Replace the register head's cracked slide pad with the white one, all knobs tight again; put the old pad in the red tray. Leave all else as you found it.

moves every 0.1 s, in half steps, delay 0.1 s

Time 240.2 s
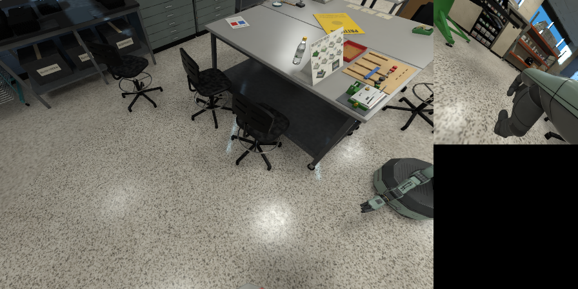C556 R787887343460591485415458468024t522526629i522586630m508552590r487548580e911859402

R483500544500508500500 B500500521
R483500550500508500500 B500500522
R483500550500508500500 B500500522
R482500551500510500500 B500500523
R482500554501510501500 B500500523
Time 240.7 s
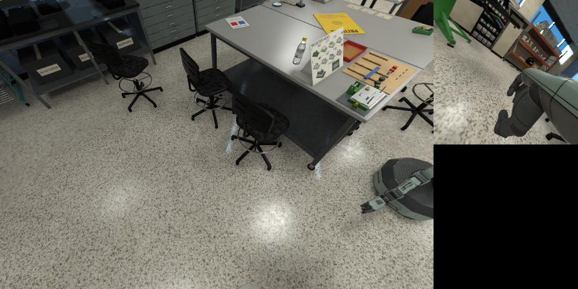C556 R787887342461591484415458468024t522526629i522586630m508552590r487548580e911860401

R482500551501508501500 B500500523
R482500554500508500500 B500500524
R480500556500510500500 B500500524
R480500556500510500500 B500500524
R480500556500510500500 B500500524
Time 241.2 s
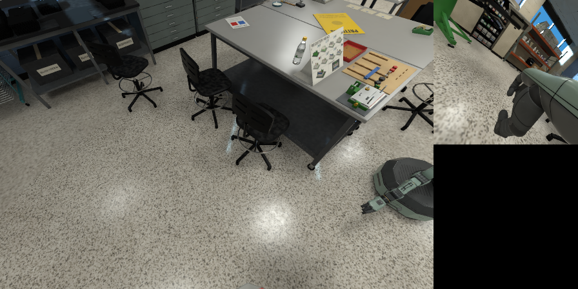C556 R788887341461591484415458468024t522526629i522586630m508552590r487548580e911860400

R480500556500510500500 B500500524
R479500557503510500500 B500500525
R480500558503510500500 B500500525
R480500558500510500500 B500500525
R480500558500510500500 B500500525
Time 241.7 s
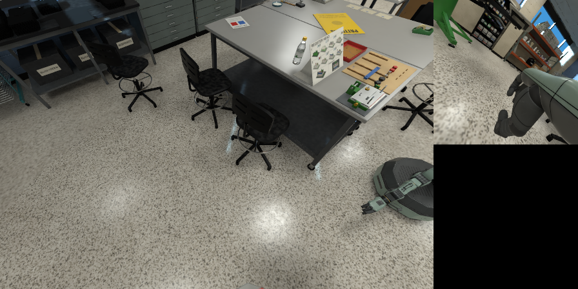C556 R788887340461591484416458467024t522526629i522586630m508552590r487548580e912861399

R479498557500510500500 B500500525
R478500560500510500500 B500500524
R478500560501510501500 B500500524
R480500558501510501500 B500500525
R479500557500510500500 B500500525
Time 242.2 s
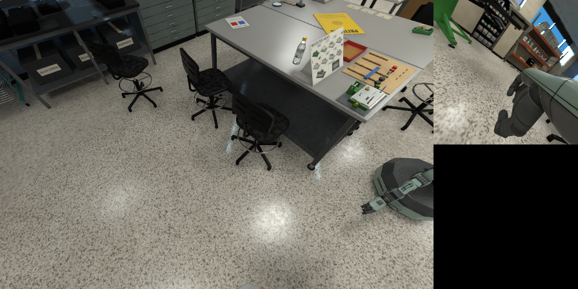C556 R788887340460590484416457467024t522526629i522586630m508552590r487548580e912861398

R479500557500510500500 B500500524
R479500557500512500500 B500500524
R480500558501510499500 B500500524
R479500557503510500500 B500500523
R479498557501510501500 B500500523
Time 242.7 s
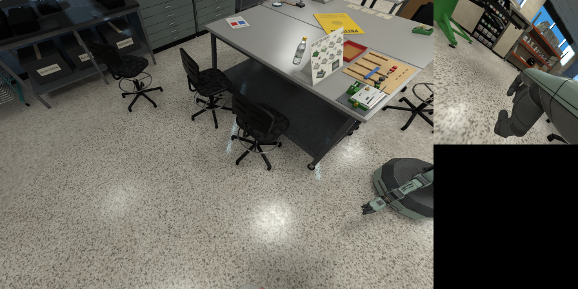C556 R788887340461591484415458467024t522526629i522586630m508552590r487548580e913861397

R480500556500510500500 B500500523
R480500553500510500500 B500500523
R480500553500510500500 B500500522
R482498554501510501500 B500500521
R482498554501508501500 B500500521
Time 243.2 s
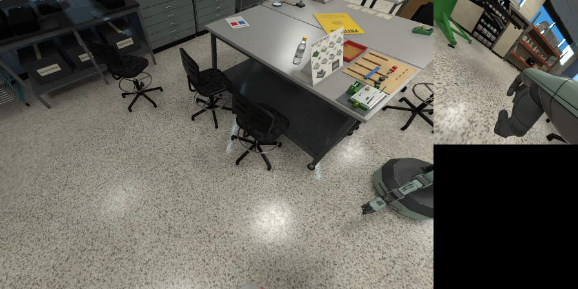C556 R788887340461591484415458467024t522526629i522586630m508552590r487548580e913861395

R482500551500508500500 B500500521
R482502549500508500500 B500500520
R483500547500508500500 B500500519
R483500547500510500500 B500500519
R483500544500508500500 B500500519
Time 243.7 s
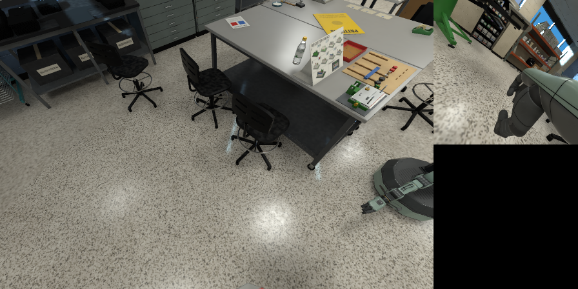C556 R788887341461591484416457467024t522526629i522586630m508552590r487548580e914861395

R483500544503508500500 B500500518
R483500544503508500500 B500500517
R485500543500508500500 B500500516
R485500540500508500500 B500500515
R487500539500506500500 B500500515
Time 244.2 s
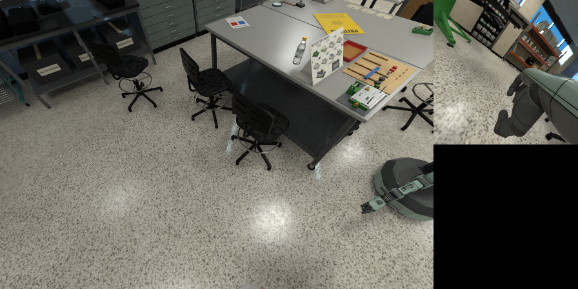C556 R788887342461591485415458468024t522526629i522586630m508552590r487548580e914861394

R487500536500506500500 B500500514
R488500535500506500500 B500500513
R487500533500506500500 B500500513
R488500532501506501500 B500500512
R490500531501506501500 B500500511
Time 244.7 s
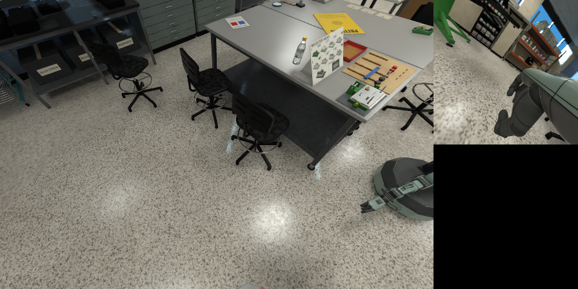C556 R787887342460591485415458468024t522526629i522586630m508552590r487548580e914861393

R490500528 B500500510
R492500526500504500500 B500500509
R492500524500504500500 B500500508
R493500522500504500500 B500500507
R492500521500504500500 B500500507
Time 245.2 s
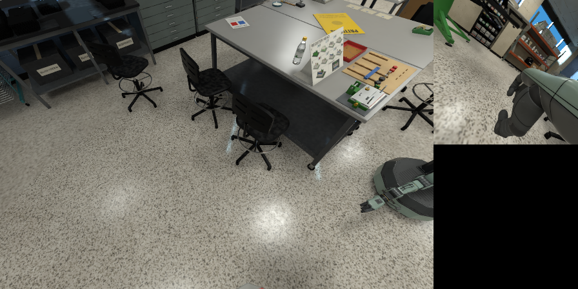C556 R787887344460590485415457469024t522526629i522586630m508552590r487548580e914862393

R493500517 B500500506
R494500514501502499500 B500500505
R495500515501504499500 B500500504
R495498512
R498500510 B500500502
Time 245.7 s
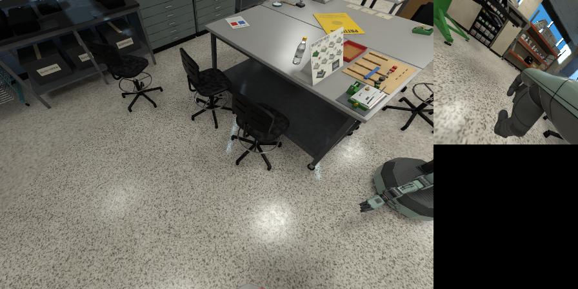C556 R786887345461591486415458469024t522526629i522586630m508552590r487548580e914861393

R497500508
R497500506500502500500
R498500504
hold
hold
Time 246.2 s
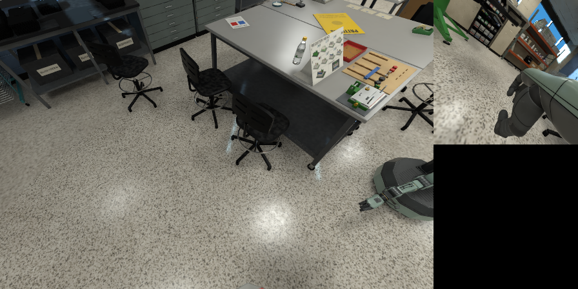C556 R786887346460591486414458470024t522526629i522586630m508552590r487548580e914861393

hold
B501500500
B504500500
B509500500
B515500500
B519500500
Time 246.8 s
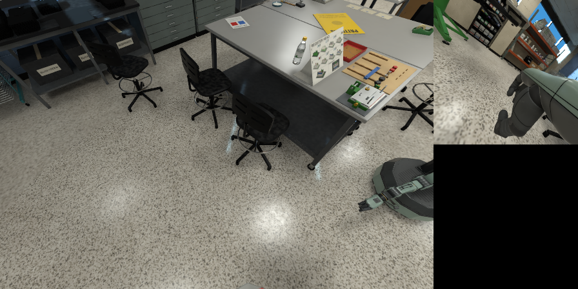C556 R783887345460591486414458470024t522526629i522586630m508552590r487548580e912861392

B524500500
B528500500
B533500501
B537500501
B541500500
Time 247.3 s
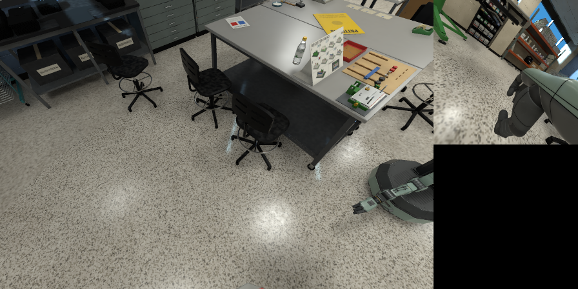C556 R769887340460591486414458470024t522526629i522586630m508552590r487548580e899861387

B544500500
B548500500
B551500500
B554500501
B557500501
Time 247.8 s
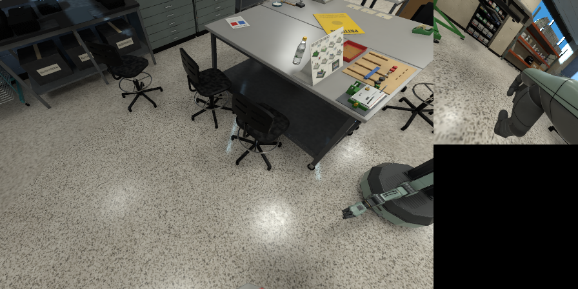C556 R744887331460591486414458470024t522526629i522586630m508552590r487548580e875861379

B560500500
B561500500
B562500500
B564500501
B565500501
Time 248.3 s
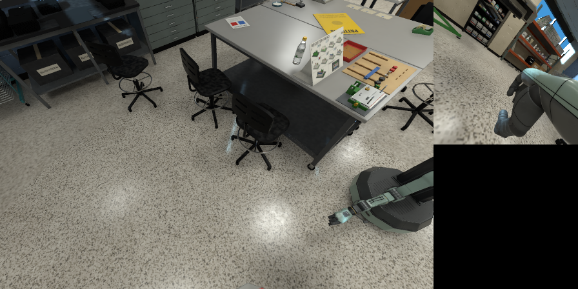C556 R712887320460591486414458470024t522526629i522586630m508552590r487548580e844861368

B566500501
B565500500
B565500500
B565500500
B564500501
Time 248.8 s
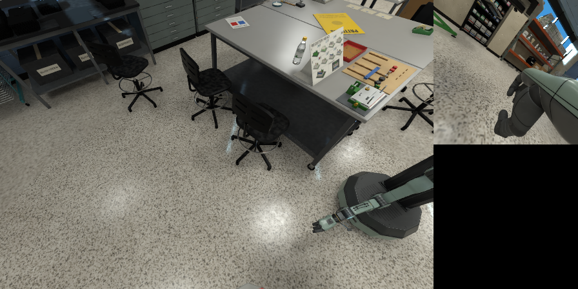C556 R678887307460591486414458470024t522526629i522586630m508552590r487548580e810861355

B562500501
B561500500
B559500500
B557500500
B554500501
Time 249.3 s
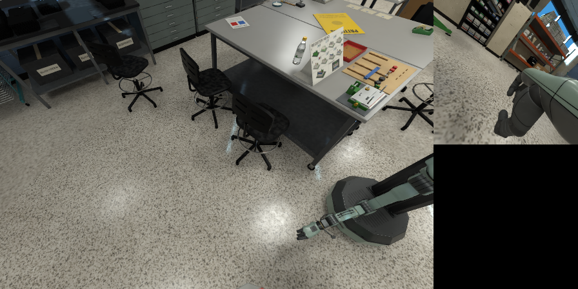C556 R643887294461591486414458469024t522526629i522586630m508552590r487548580e771861342

B551500501
B548500500
B544500500
B540500500
B536500500
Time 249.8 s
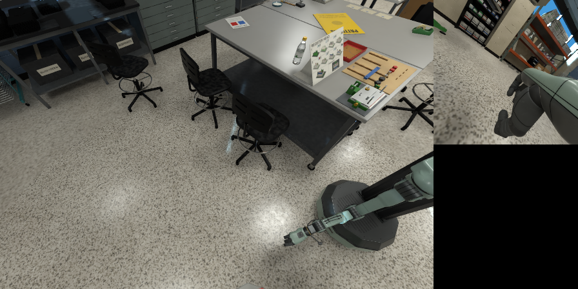C556 R621887286461591486415458469024t522526629i522586630m508552590r487548580e751861334

B533500500
B529500500
B523500500
B518500500
B514500500
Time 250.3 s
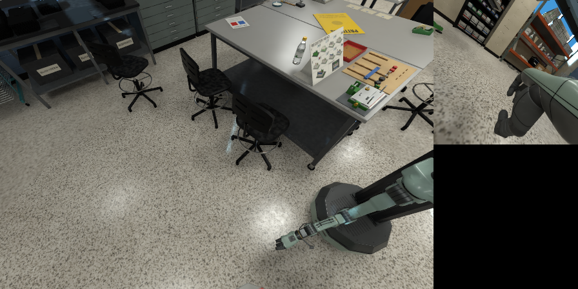C556 R606887280461591486415458469024t522526629i522586630m508552590r487548580e735861328

B510500500
hold
B502500500
B504500498
B508500496
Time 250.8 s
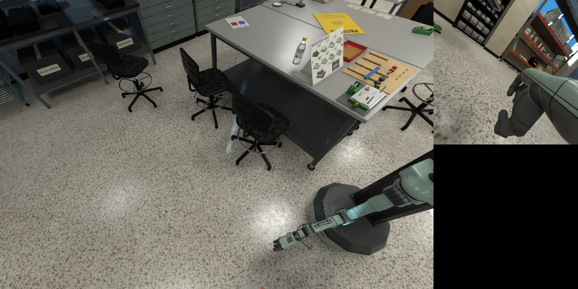C556 R603887279460591486415458469024t522526629i522586630m508552590r487548580e730861327

B513500494
B517500493
B521500491
B524500489
B528500487
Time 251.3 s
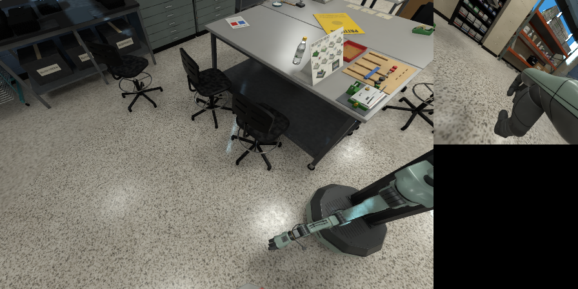C556 R592887281460591487414458472024t522526629i522586630m508552590r487548580e723861325

B532500486
B536500484
B539499482
B542499480
B545499481
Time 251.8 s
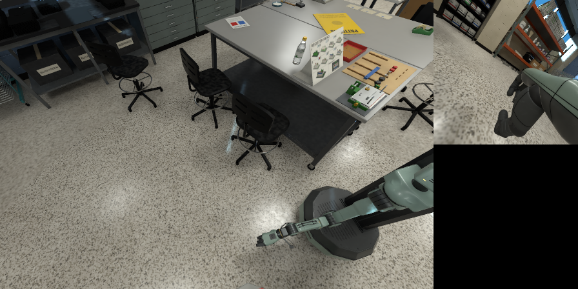C556 R570887286459591489412458477024t522526629i522586630m508552590r487548580e704861323

B548499480
R499500501 B551499479
B554499477
B556499476
B558499475
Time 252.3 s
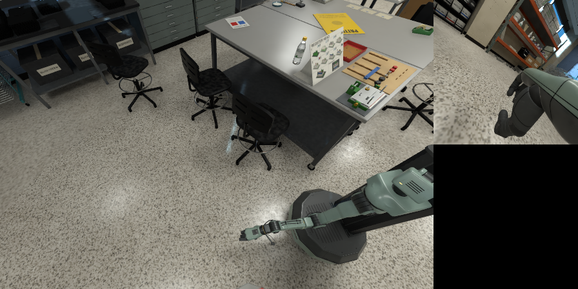C556 R540887295459591493411458484024t522526629i522586630m508552590r487548580e677861320

B560499474
B561498473
B563498472
R501500501 B564498473
B565498473
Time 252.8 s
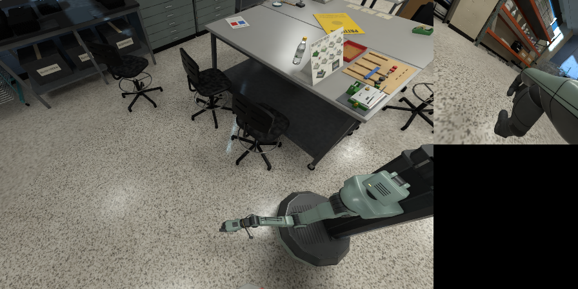C556 R504887310458591497409458494024t522526629i522586630m508552590r487548580e643861321

B566498472
B567498472
B567498472
B566498472
B565498472
